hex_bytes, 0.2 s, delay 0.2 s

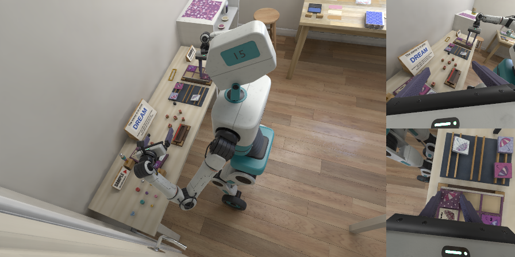R -54 1135 1136, -8 93 -37, -94 5 35, 57. L -286 925 549, 5 47 88, 94 -31 11, 128. Base. Camera 1181, -11 85 52, 99 12 0

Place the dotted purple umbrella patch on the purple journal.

7FE8028107BE8537E299E800800800800800800000800800800
